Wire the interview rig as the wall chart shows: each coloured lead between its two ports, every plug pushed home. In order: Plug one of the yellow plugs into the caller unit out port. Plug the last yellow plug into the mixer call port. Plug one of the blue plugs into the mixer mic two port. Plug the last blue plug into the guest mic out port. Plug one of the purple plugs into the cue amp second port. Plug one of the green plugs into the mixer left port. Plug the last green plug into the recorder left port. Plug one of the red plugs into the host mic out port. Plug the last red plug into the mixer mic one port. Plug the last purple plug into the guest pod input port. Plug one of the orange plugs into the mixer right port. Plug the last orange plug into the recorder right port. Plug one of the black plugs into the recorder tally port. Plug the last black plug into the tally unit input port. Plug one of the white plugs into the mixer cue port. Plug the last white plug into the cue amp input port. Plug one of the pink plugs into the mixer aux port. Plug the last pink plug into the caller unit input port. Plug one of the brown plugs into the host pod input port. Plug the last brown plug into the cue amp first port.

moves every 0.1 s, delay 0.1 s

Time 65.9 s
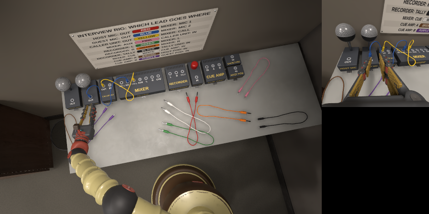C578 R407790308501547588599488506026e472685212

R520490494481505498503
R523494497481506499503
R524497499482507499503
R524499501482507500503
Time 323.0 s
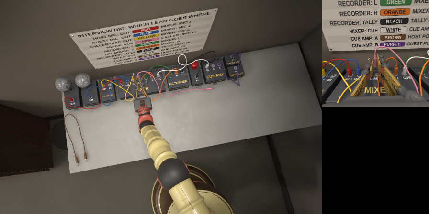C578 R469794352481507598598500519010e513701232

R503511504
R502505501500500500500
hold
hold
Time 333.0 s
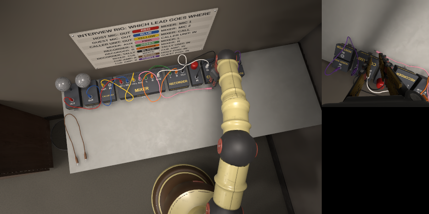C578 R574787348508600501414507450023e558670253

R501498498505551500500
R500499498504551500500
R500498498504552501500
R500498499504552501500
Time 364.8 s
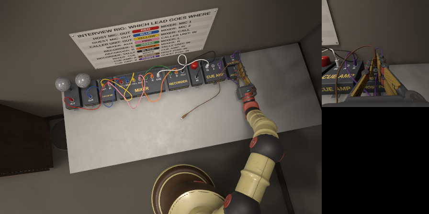C578 R610800371481507598598501519010e596706254

Re488524479
hold
R498497500
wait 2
Re488524479
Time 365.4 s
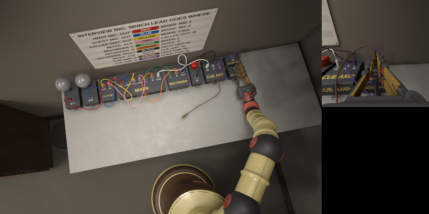C578 R609799371481507598598501519010e596706254

Re488524479
Re488524479
Re488524479
Re488524479
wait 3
R499500499
R499502499
R499504499
R499503499
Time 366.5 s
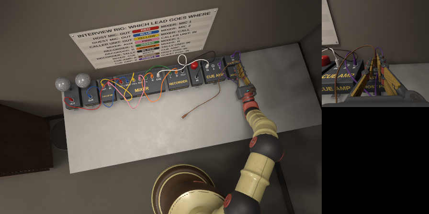C578 R609801371481507598598501519010e596706254

R499503499
R499503499
R498505498499499500500
R498506497
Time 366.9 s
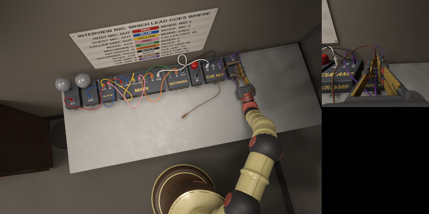C578 R610802372481507598598500519010e596708255

R497506497498500500500
R497506496
R497507496
R497509496
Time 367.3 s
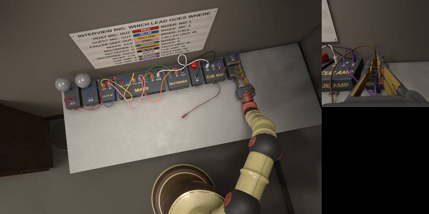C578 R610803372481507598598500519010e596709255

R497510496
R497511496
R497510496
hold
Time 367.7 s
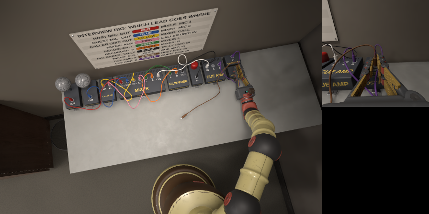C578 R610804372481506598598500519010e597711256

hold
R498504497
R498498497497500500514
R498497497497500500506
hold
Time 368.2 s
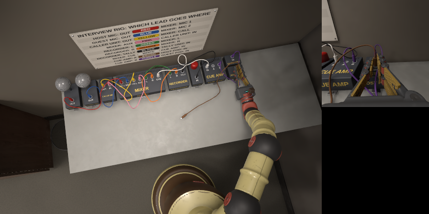C578 R610804372481507598598500519010e596710255

hold
hold
hold
R499497499
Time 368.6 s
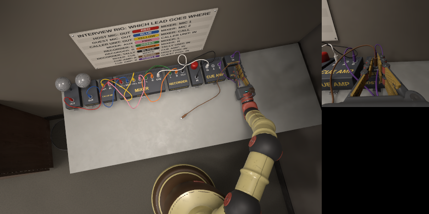C578 R609804371481509598598500519017e596709255

R499495500
R499493500
R499494499
hold
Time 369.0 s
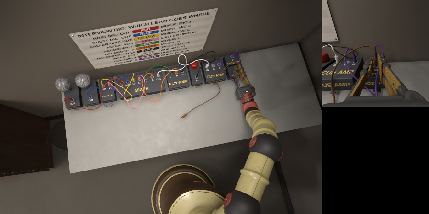C578 R609803371481509598598500519016e596708254

hold
R499498500501500500483
hold
R499498499
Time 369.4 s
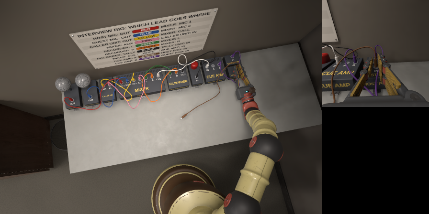C578 R609803371481508598598500519016e596708254

hold
hold
hold
hold
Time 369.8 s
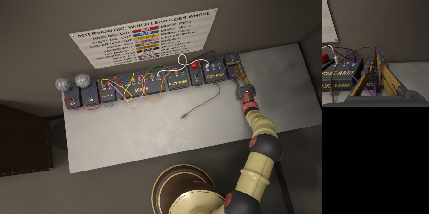C578 R610803371481508598598500519011e596708254

hold
hold
hold
R498499499
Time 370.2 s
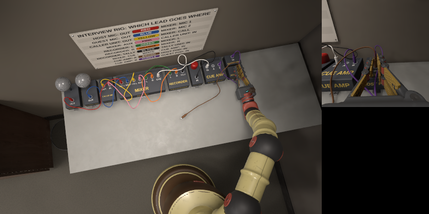C578 R610803371481508598598500519010e596708254

R498500499
R498502499
R498504498
R498506498
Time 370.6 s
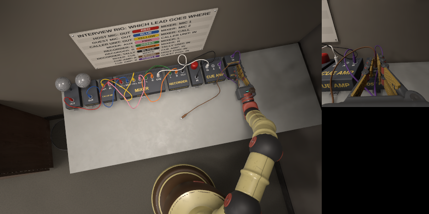C578 R610803371481507598598500519010e596709255

R497508498
R497510498
R497511498
R497511498
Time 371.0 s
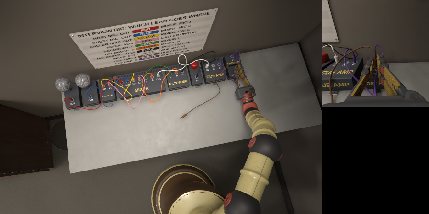C578 R610803371481506598598500519010e596710255

hold
hold
R497504498
R498497498
R498496498
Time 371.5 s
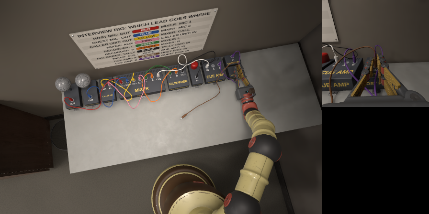C578 R610803371481506598598500519010e596710255

R498496497
hold
hold
R499497498500500500500
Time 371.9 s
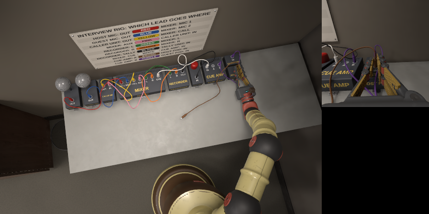C578 R610803371481508598598500519010e596708254

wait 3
R499497498500500500514
R499497498500500500511
hold
hold
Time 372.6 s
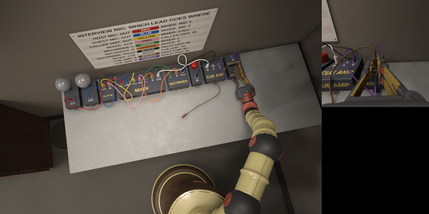C578 R609803371482508598598500518012e596708254

hold
R499498500
hold
hold
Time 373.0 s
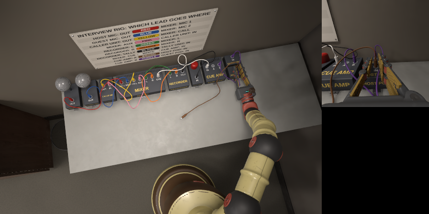C578 R609803371482508598598500518021e596708254

hold
R501495487500499500500
R502491475
R504483469
R504477470
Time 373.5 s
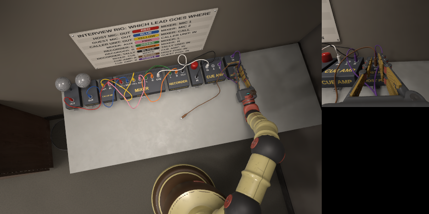C578 R610802366481508598598500519021e597705252

R503476475
R502478481
R502481487
R501485491
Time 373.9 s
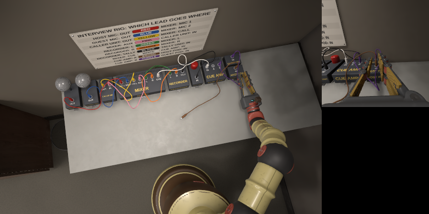C578 R612793355481508598598500519021e598695245

R500491495
R500496498
hold
hold
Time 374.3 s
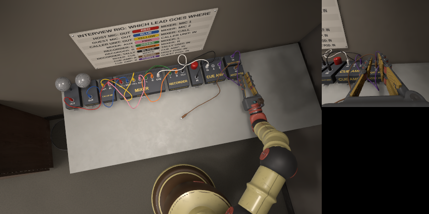C578 R613789353481509598598500519021e598692243

R490497494495501502506
R481498489490503504500
R475497486488505505500
R473499485487507506500
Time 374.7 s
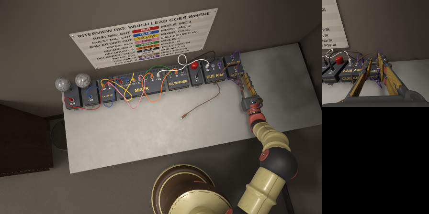C578 R610789351482515597598504517021e595687241

R473499485487509508500
R473499484487511509497
R474499485488512509500
R475499485489512509500
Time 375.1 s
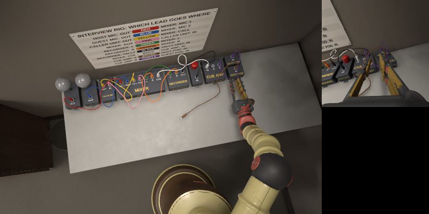C578 R599790344493532595599517502027e583674236

R476499486490512510507
R476498486490512510500
R476498485491512511500
R475498485491512511500
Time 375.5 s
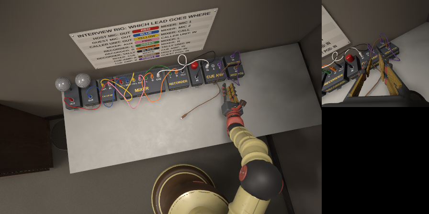C578 R588790338504546589594530481024e571665231

R474499484490511511500
R472498483490510512500
R469497481489509512500
R466496481487507511500
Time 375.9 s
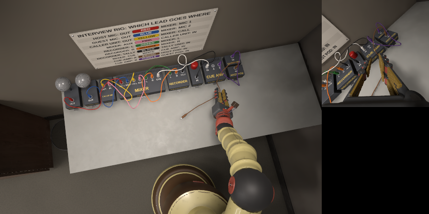C578 R577790331509559580583540460024e561657225

R463498479485503509500
R463499479484500508500
R471498483486499506500
R480498488488499504500
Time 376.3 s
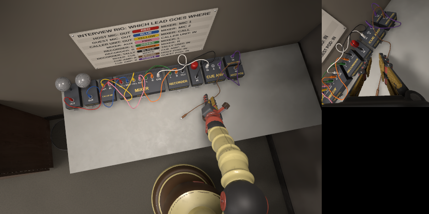C578 R561790322505576565574541447024e554650218

R484499490489499503500
R486498492491500502500
R489497494493499502500
R492498495495499501500
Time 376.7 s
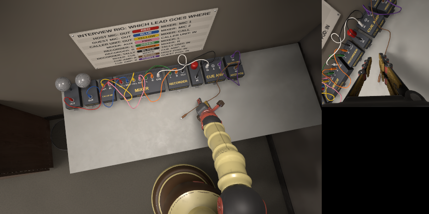C578 R554789317502585552572535440024e551647217

R494501494496500501500
R495501494496500501500
R494499494495499501500
R492498495496499501500
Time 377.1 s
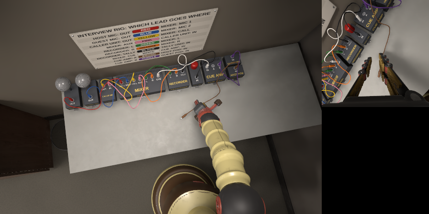C578 R551790315501589546572531438024e550646218

R492498495496500501500
R493499493495500501500
R484498488491500502500
R472499481486501503500
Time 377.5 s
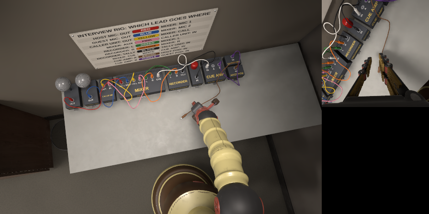C578 R547790313499592540572528437024e549645218

R465501478483503504500
R465505478483505505500
R471510481484505505500
R480512486485505504500
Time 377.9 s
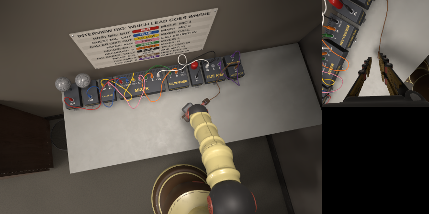C578 R534791304496598518568516428024e544646220

R488514491487504503500
R493514495489503501500
R497512497492502501500
R499509499495502500500
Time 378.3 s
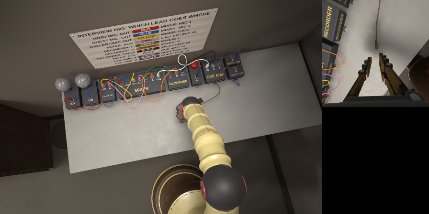C578 R527798300494600497563502422024e541652231

R501505499498501500500
hold
hold
hold
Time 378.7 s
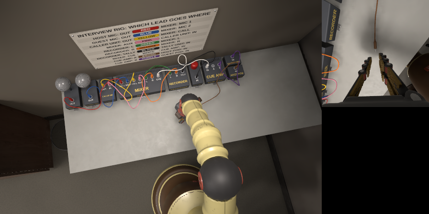C578 R527801300494600494562499421024e541653233

hold
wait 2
R502499499
hold
hold
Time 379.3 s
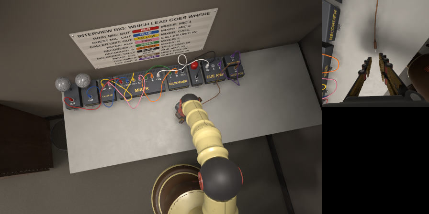C578 R527801300494600494562499421024e541654233

hold
R507505504
R513513508
R517520511
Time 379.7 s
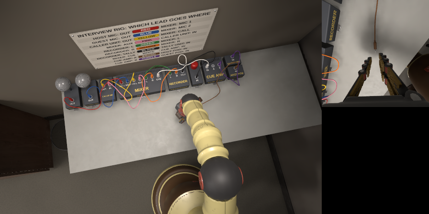C578 R528802301494600495562499422024e542654234

R517521511500499500500
R514520508
R510519504
R506516502501500500500
